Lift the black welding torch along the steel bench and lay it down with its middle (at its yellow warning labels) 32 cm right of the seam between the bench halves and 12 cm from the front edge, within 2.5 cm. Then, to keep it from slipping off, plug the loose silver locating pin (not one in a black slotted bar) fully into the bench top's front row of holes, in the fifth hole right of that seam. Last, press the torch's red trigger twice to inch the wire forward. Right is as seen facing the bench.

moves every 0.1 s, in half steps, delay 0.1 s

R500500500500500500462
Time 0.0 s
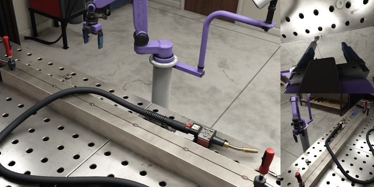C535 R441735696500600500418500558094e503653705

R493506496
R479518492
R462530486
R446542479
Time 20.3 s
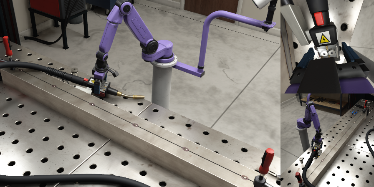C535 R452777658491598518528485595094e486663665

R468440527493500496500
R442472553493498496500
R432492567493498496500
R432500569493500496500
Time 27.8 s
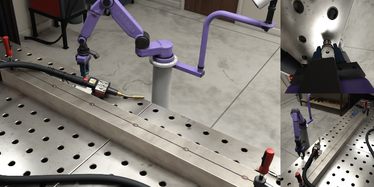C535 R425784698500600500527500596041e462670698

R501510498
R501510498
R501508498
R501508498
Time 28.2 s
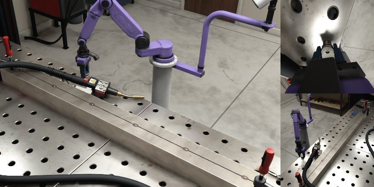C535 R425786698500600500527500596041e460671698

R501510498
R501510498
R501508498
R501510498
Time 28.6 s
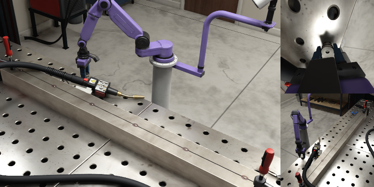C535 R425789698500600500527500596041e458673698

R501510498
R501508498
R501508498
R501510498
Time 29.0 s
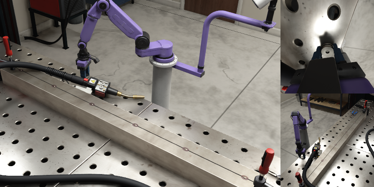C535 R425791698500600500527500596041e457674698

R501510498
R501510498
R501512498
R500498500500500500500
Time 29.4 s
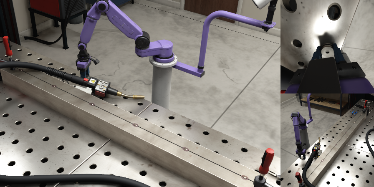C535 R425793698501600500527500596041e456675697

hold
hold
hold
hold
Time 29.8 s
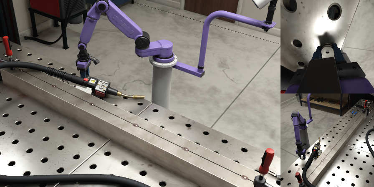C535 R425793698501600500526500596041e456675697

hold
R500498500500500500516
R501500498
R501500498499500502500
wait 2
R500490500
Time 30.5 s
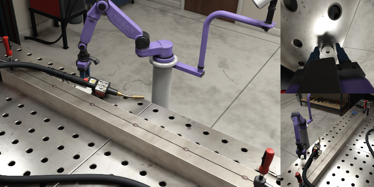C535 R425793698500600500526500596057e456675697

R500472500
R500450500
R500428500500500500460
R501414498500500500460
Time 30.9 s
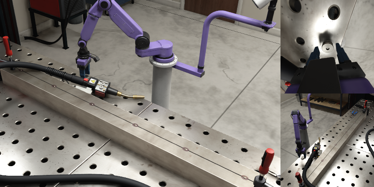C535 R425786698500600500526500596057e460671697

R502410492500500500460
R505416474504500501500
R507428452510500503460
R510450432513500506476
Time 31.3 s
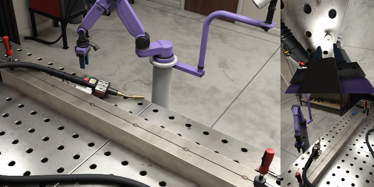C535 R426767695499600501527499596024e474662695

R514474419516500509500
R517486413516500509500
R515492413516500509500
R514496419516502509500
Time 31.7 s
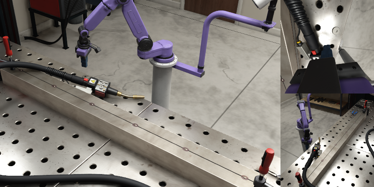C535 R429759678493599513527490596000e483659683

R512498431512502508500
R508508448509502506500
R502524469507500504500
R499530487
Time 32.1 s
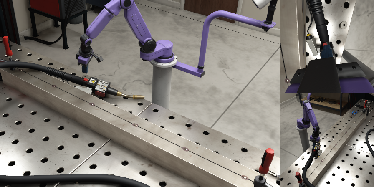C535 R431759663488597523529482594000e485661672

R499524498
R499514502
hold
hold
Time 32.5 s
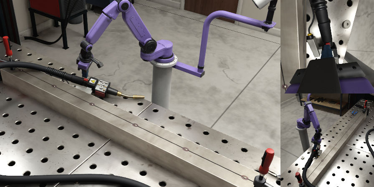C535 R431764661487596524529480594000e482663669

R499502502
R497514505499502502500
R495524509501502504500
R495524509
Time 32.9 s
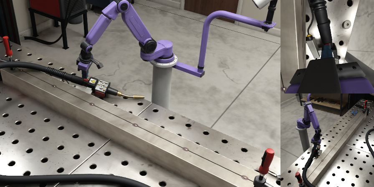C535 R431767662486596524530480593000e482663669

R497522505
R498516506
hold
R501494498
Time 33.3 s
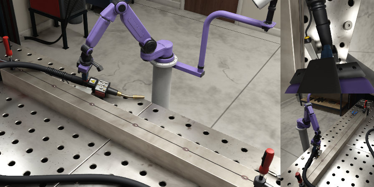C535 R430770663485596525530480593000e479665668

R503486497
R500496500
R498510501
R497514503
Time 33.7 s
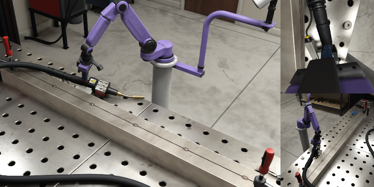C535 R430769663485596525530480593000e480664668

hold
R501494498
R503486497
R503488497
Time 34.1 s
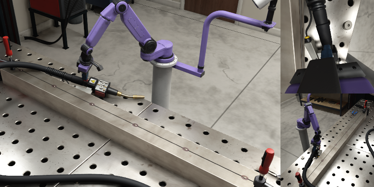C535 R430769663486596525530480593000e479665668

hold
hold
hold
R501482496
R506462491498500499540
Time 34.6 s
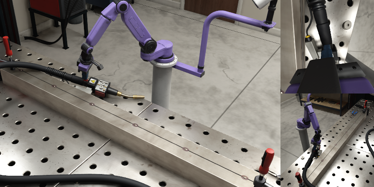C535 R431768663485596525530480593000e481664668

R515440490491498495540
R524426494486498490540
R529432502480498488540
R529446506477498486540
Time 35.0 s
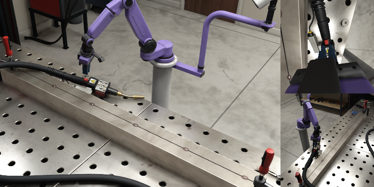C535 R434756661489598519529485595027e489659673

R527458507481498487540
R521468506484500490527
R515478504488500492500
R509486505493500494500
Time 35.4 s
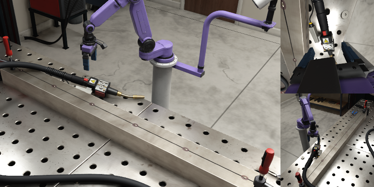C535 R440745662497600504527497596094e496655681

R506494502497500497500
R502498501
hold
hold
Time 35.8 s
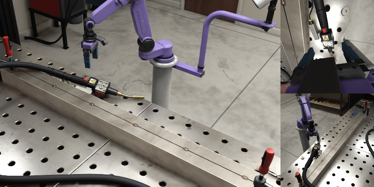C535 R441743663500600500526500596094e497654683

hold
hold
hold
hold
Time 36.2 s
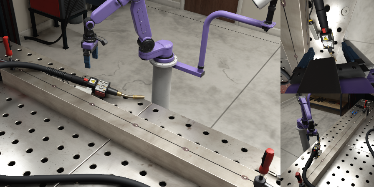C535 R441743663500600500526500596094e497655683

hold
hold
hold
hold
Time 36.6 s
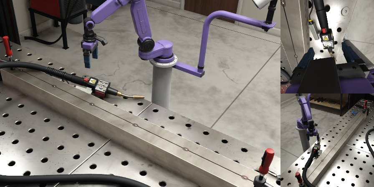C535 R441743663500600500526500596094e497655683

done
